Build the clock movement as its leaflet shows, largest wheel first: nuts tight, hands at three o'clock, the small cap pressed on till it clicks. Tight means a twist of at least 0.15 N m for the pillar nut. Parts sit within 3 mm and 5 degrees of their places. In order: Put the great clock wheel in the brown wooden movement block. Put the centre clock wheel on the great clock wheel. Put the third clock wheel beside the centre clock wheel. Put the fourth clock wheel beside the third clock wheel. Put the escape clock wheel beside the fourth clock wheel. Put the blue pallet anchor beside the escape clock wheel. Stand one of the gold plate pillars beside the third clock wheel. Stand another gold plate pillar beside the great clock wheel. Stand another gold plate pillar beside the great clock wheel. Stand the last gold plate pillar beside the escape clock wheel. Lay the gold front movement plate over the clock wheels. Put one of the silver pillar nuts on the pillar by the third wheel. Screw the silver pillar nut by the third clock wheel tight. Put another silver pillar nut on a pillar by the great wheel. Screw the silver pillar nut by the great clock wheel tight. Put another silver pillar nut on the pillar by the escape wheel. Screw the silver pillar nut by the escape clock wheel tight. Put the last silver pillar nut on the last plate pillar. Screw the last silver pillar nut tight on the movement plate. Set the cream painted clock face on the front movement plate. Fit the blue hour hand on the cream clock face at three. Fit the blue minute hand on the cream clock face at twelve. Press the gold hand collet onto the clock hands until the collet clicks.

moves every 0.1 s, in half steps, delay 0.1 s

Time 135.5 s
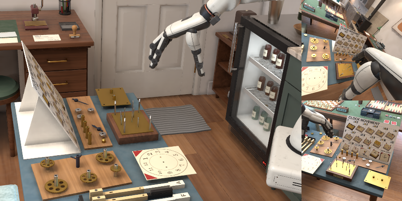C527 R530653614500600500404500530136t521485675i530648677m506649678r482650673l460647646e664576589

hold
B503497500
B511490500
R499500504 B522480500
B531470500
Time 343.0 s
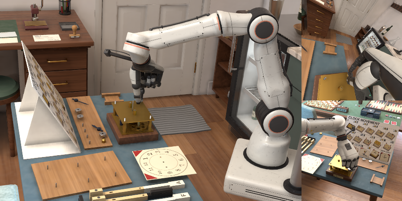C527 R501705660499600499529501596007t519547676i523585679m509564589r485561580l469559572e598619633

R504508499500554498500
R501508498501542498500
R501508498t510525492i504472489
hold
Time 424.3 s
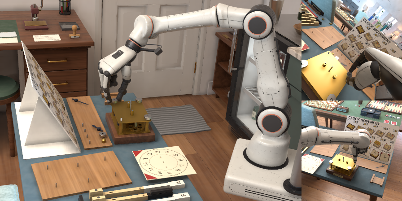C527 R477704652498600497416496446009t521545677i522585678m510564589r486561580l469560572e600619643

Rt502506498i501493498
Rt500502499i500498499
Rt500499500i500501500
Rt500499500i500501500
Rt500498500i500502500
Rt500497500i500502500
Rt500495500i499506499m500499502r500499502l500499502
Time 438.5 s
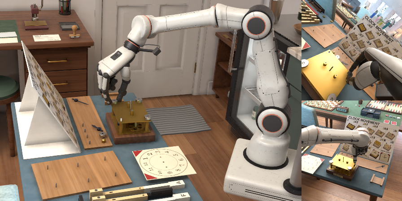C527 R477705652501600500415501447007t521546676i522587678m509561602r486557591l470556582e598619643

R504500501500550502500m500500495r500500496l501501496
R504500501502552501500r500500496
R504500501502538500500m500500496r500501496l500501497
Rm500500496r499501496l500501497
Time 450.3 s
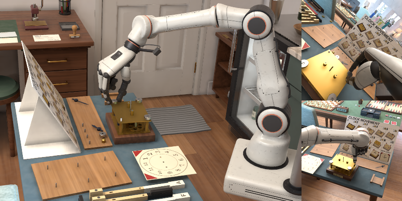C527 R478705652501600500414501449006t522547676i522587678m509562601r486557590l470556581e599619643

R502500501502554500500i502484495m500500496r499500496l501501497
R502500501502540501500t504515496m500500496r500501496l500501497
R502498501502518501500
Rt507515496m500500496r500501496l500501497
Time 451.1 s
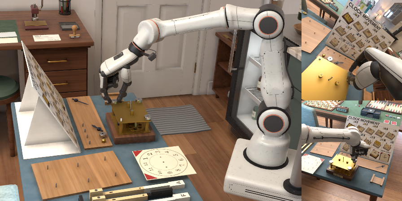C527 R478705652501600500402501482006t518547676i523586678m510562591r486558581l469559574e606617639

R504502501500542500500t509521493r500502499
R504502501502540501500t510521493r499502499
R502502501502524501500
R504502501502510500500
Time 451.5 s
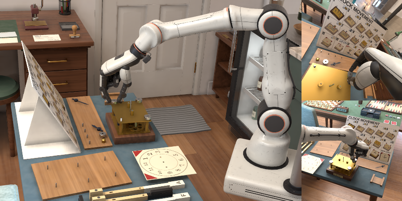C527 R477705652501600499400501507007t516547676i522587678m510564589r486561580l469560572e609616637

Rt512521494
hold
R502500493500506500500t509522493i504477492
R502502493500524500500i504476492
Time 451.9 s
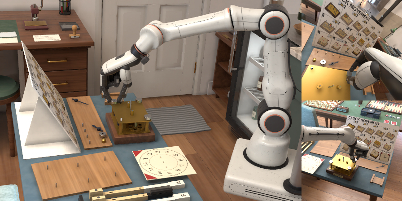C527 R478705653501600500401501512006t520548676i522587678m510564589r485561579l469560572e610616637

R502502493500538498500
R500502492500540500500
R500502492500524500500
Rt513522493
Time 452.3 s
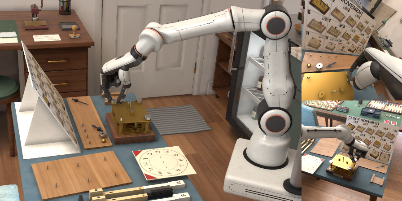C527 R478705653501600500406501534005t517549675i522586678m510564589r485561579l469560572e610616636

R500502494
hold
Rt509515496i502485495
Rt502503499i500496499
Rt500499500i500501500
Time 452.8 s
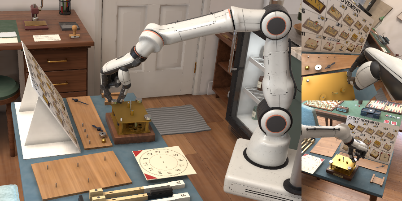C527 R478705653501600500407501537005t516548675i522586678m510564589r485561579l469560572e610616635

Rt501498500i500501500
Rt502498500i500501500
Rt502498500i500502499
Rt504494501i500505500m500500503r500499502l500499502
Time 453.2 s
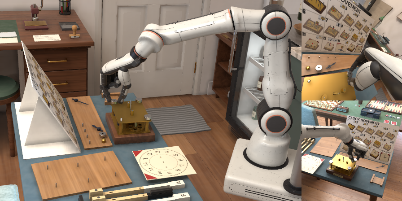C527 R478705652501600500407501537009t515546675i522589679m510564589r485561579l469560572e610616635

Rt506493501i499505499m500496506r500500505l501497507
Rt507492502i499503500m499500508r500498505l500498505
Rt507493502m499497508r500497509l501498507
Rt505494501m499501510l500500504
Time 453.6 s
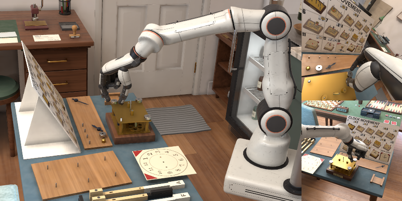C527 R478705652501600500407501537016t520540676i521594678m509562596r486560585l469557578e610616635

Rt504495501r500501505
Rr500500503l501500502
Rt502498501m500501503r500500503l501500502
Rt501499501r500499502
R502502500t500499500r500499502l500499502
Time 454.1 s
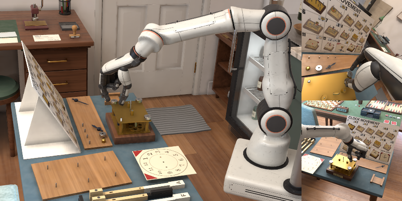C527 R478705652501600499407501537020t524537677i521595678m509562605r486558593l469557583e610616635

R501500498i500499500
R501498498t499500500l501499501
R501498498
Rt499501500
Rt499502500
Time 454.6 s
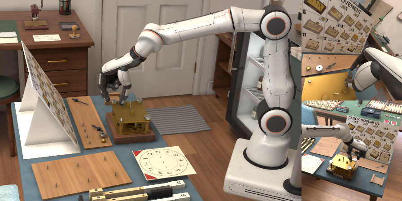C527 R478705652501600499407501537020t523537677i521594678m509562605r486557594l470556584e610616635

hold
Rt499505500i500496500
Rt499506500i500495500
Rt499506500i500495500
Rt500506500i501494500
Rt500506500i501494500
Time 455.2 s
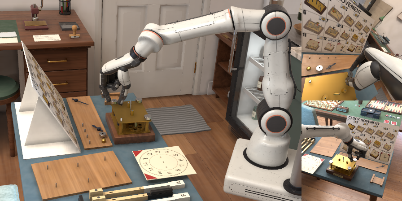C527 R478705651501600499407501537012t521543677i522590678m509562605r486557594l470556584e610616635

Rt500506500i500499500
Rt500503499i500496499
Rt500509497i501490497m500500497r500500497l500500498
Rt501514495i502484495m500499495r500500496l501500496
Rt501517494i503481494r500500496
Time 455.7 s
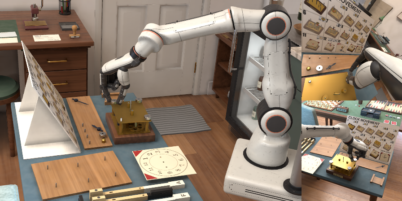C527 R477705652501600499407501537007t522547677i522588679m509562604r486557593l470556583e610616635

R502500501500508500500m500500495r500500496l501501496
R502500500500528500500t501516495m500500495r500500496l501501496
R502500500500548500500r500500496
R500498502502554500500i502483495m500500496r500501496l500501497
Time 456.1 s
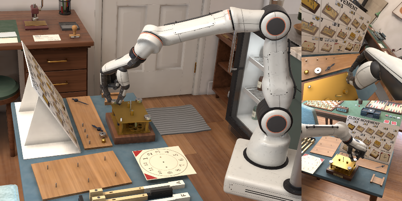C527 R477705651501600499411501545006t521548676i522587678m509562599r486557588l470557579e609616635

R500498502502534500500t505516496m500500496r500501496l500501497
R502498501502512500500
Rt508517496m500500496r500501496l500501497
hold
